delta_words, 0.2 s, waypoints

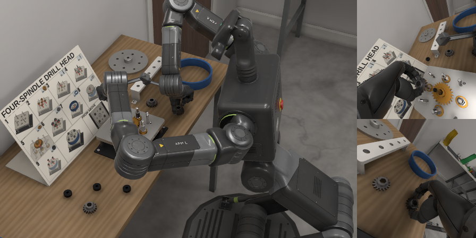R -6 1365 1520, 0 100 0, 37 0 93, 39, tips 15 20 124, 24 73 125, 6 74 125, -10 41 66, -21 39 59. L -221 1242 1388, 0 100 1, 36 1 -93, 18, tips 14 -29 124, 24 -63 125, 6 -62 126, -10 -42 56, -22 -42 51. Camera 1391, 0 68 73, 100 0 0

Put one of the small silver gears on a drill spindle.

R up 1 open 1t500500500i500499500m500500500r500500500l500500500 L away 1 close 14t501482495i498509497m500509497r500501501l500500500
